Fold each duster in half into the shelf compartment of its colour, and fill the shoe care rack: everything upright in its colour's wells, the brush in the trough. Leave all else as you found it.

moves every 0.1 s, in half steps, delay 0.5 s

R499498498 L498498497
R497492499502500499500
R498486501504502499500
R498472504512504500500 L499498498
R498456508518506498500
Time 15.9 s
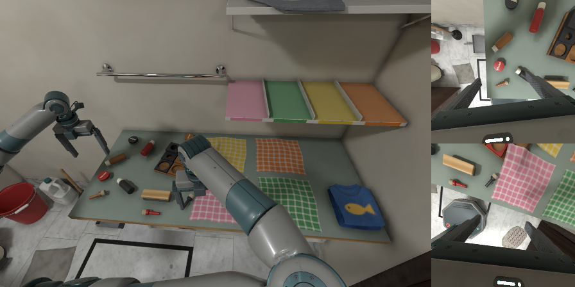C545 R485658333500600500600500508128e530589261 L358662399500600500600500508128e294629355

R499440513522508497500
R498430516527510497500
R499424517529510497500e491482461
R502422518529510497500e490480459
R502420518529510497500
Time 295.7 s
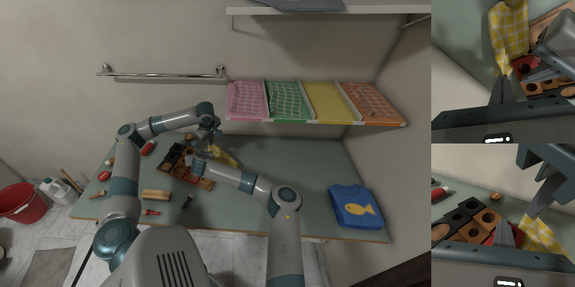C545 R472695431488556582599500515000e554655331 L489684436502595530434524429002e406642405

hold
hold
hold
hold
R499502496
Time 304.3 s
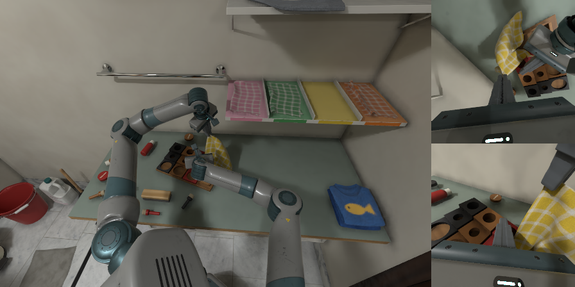C545 R472695431487551585599500515000e554658331 L488663431509594533435531430002e405635404

L498476497
L497476495
L496490493
L497494495
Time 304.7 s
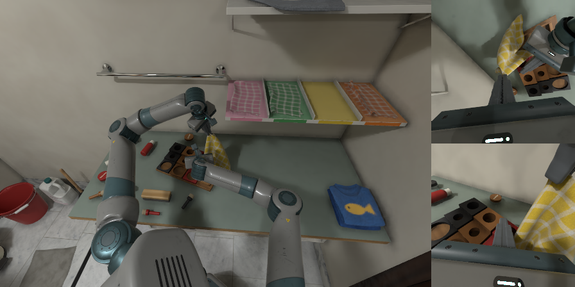C545 R472695431487551585599500515000e554658331 L487660430512593536436535432002e403634403

L499500498
hold
hold
hold
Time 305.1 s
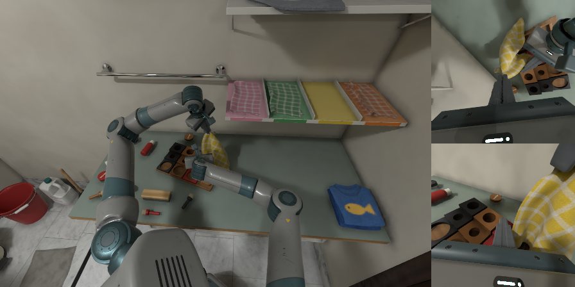C545 R472695431487551585599500515000e554658331 L487656429513592538436537433002e402633403

hold
hold
hold
hold
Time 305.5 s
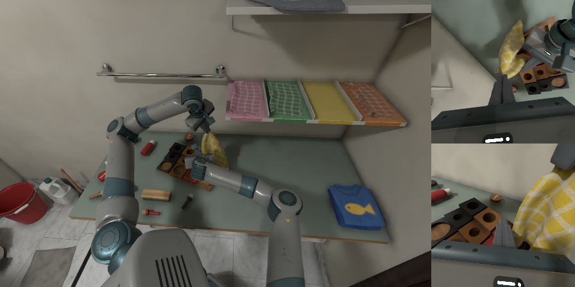C545 R472695431487551585599500515000e554658331 L487656429513592538436537433002e402633403

hold
hold
hold
hold
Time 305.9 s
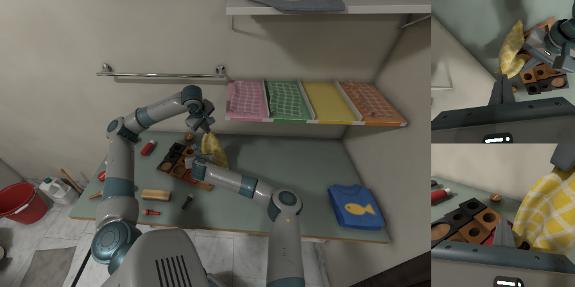C545 R472695431487551585599500515000e554658331 L487656429513592538436537433002e402633403

hold
hold
hold
hold
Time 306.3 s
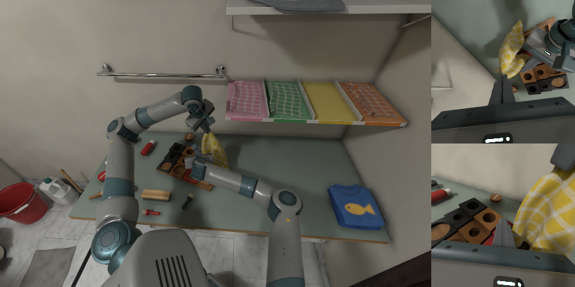C545 R472695431487551585599500515000e554658331 L487656429513592538436537433002e402633403

hold
hold
hold
hold
R504536499e493502500 L501494502e497496499
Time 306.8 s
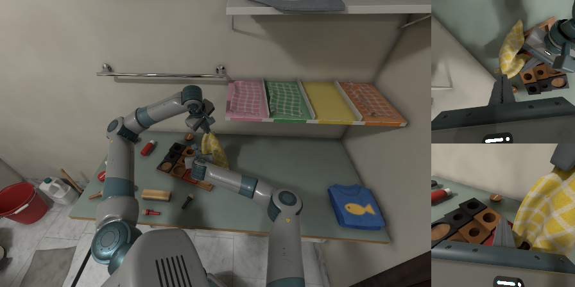C545 R472695431487551585599500515000e554658331 L487656429513592538436537433002e402633403

R504524499e493490500 L501482502e497484499
R504506499e494472502 L501466502e498466501
R503484498e494456502 L500448500e500452500
R502460499e494446502 L501436497e502444499
R499446496e497446502 L501440494e503448501
R499442496e498448501 L500444493e501454502
R499448496e497452499 L499450496e498456501
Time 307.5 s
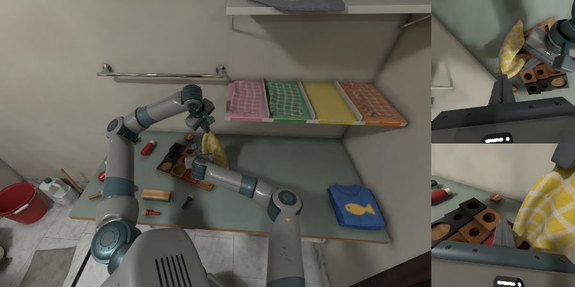C545 R472695431487552584599500515000e554656331 L487655429513592538436537433002e402630403

R501446497e497448499 L499448498e498452501
R501444497e498446501 L501444497e498448501
R501442497e498446501 L501442497e500448500
R501450497e498454501 L501448494e500454500
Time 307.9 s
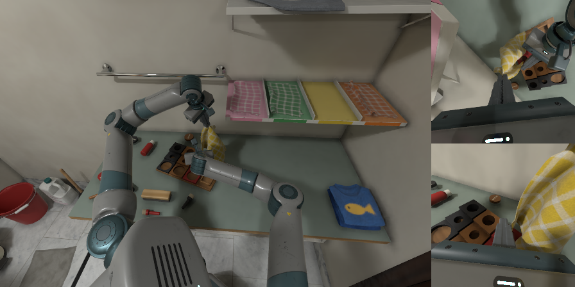C545 R472689431487555582599500515000e554647331 L487645429513592538436537432002e402620403

R501456497e497460499 L501456497e498460501
R501454497e497458499 L501454497e498458501
R501454497e497456499 L501454497e496456501
R501462497e497460499 L499462496e496460501
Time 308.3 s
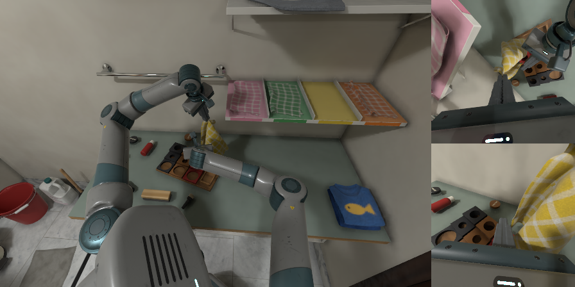C545 R472680431488556582599500515000e554638331 L486636429513592538436537432002e402611403

R499478496 L499478496
L501490497
hold
hold
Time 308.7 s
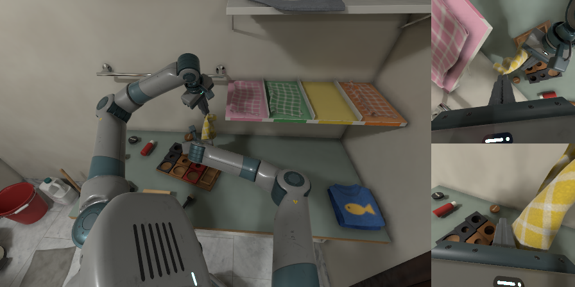C545 R472672431488556582599500515000e554630331 L487628429513592538436537432002e402603403

hold
hold
R501496497
hold
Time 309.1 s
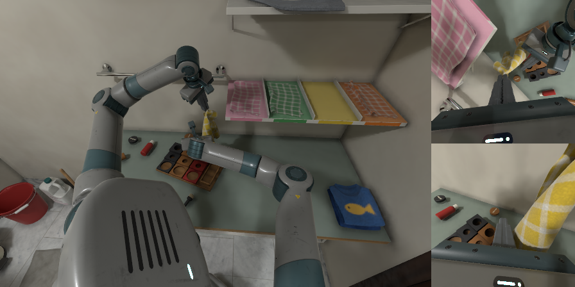C545 R472668431488556582599500515000e554627331 L486625429513592538436537432002e402600403

hold
hold
hold
hold
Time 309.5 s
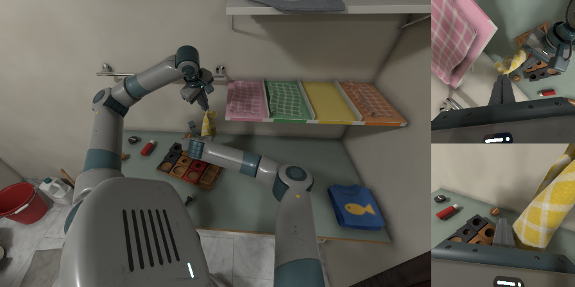C545 R472668431488556582599500515000e554627331 L486624429513592538436537432002e402600403

hold
hold
hold
R503498493 L499498496499498498500
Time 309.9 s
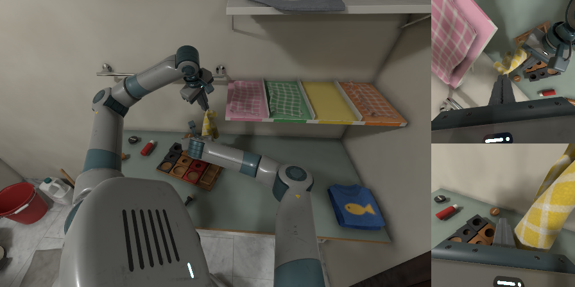C545 R472668431488556582599500515000e554627331 L486624429513592538436537432002e402600403

R504496488503500501514 L499498496498494497500e491492497
R507494481506500501506 L500496493496488493500e487484494
R511494473506498501500 L499496491493482490500e480478492
R513494465506498501500 L497496488490478488500e481486493
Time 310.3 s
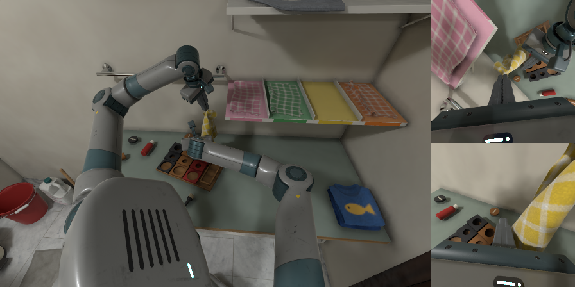C545 R472668431488556582599500515000e554627331 L486624429513592538436537432002e402600403

R515494461507498500507 L495496489488476486500
R514496460508500502500 L497496488487474484500
R514496460508500502509 L497496488487472484500
R514494460508500502500 L497496488487472484500
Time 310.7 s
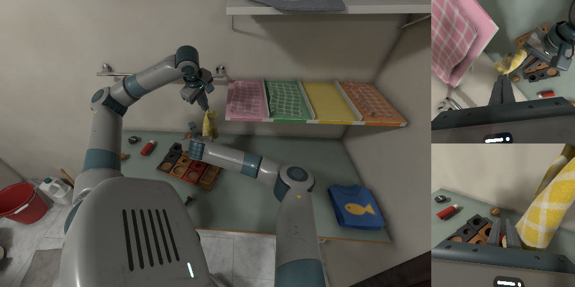C545 R473668429487554583599500515002e556627330 L486624429514592537440537429002e400597402

R514492460508498502503 L497496488487472484500
R513494458508498502500 L497496488487474484500
R513494458508498502500e531512485 L497496488487474484500
R513494458508500502500 L497496488487474484500
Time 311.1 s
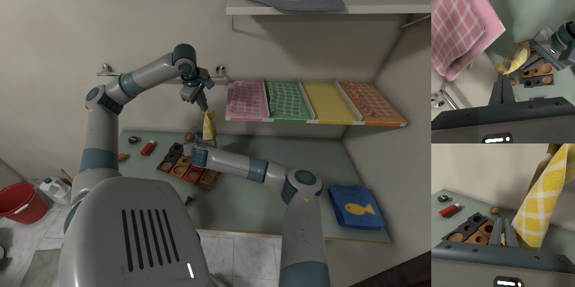C545 R475667423486551585599500516011e562630328 L486624427517593533454537419002e398597401

R513492458508500502505 L497494488487472484500
R513492458508500502500 L497494488487472484500
R511492459510498501503 L496494491488472486500
R514494460510498501500 L496496491488472486500
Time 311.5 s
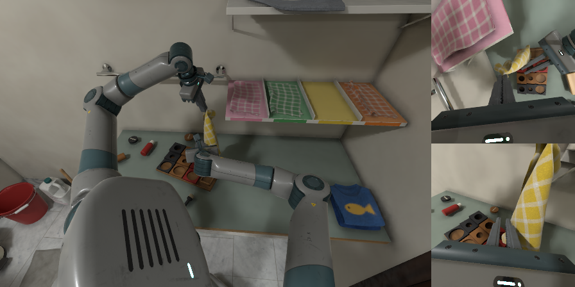C545 R478666416485546587599500517014e567633325 L485624426520594529472534410002e395598400

R511494459508498502503 L498496489487474484500
R514494460508500502500e523512485 L498496489487474484500
R511494459508500502500 L496494491487474484500
R511494459508500502500 L496494491487472484500
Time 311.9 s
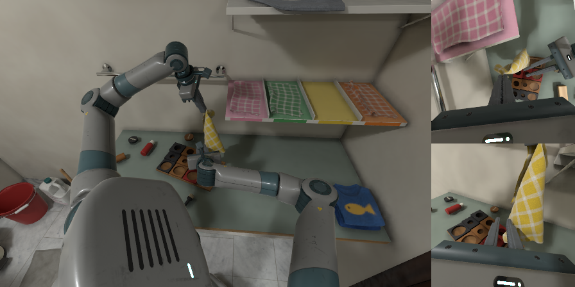C545 R480665409484542589599500517022e572635322 L484623424525594525490528405002e393599400

R514494460508500502505 L498494489487472484500
R514494462508498502500 L500496488487472484500
R514494467508498502503 L500496488488472486500
R513494470507500500500 L499496491488472489500e487498494
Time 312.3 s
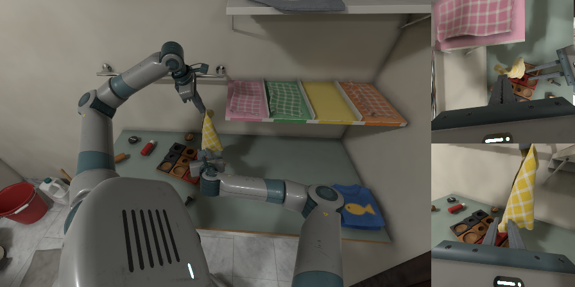C545 R482665403483537591598500518025e576638320 L484623423529593523508521403002e390600399

R511496473507500500500 L499496491487472492500
R511498476507500500500 L499496491486470493500
R510498479506498501505e517508486 L501498490485470495500
R511498481507498503500e513508487 L502498489485470495500
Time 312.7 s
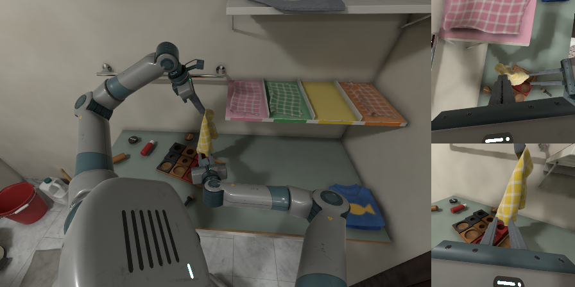C545 R484664396482532593598500519033e580641316 L483623422534592521526512404002e387602398

R512496482507498503500 L502498489485470495500
R511498483508500502500 L502498489487470494500
R511496483507500500505 L502498489487470494500
R509498485506500501500 L502498489487470494500
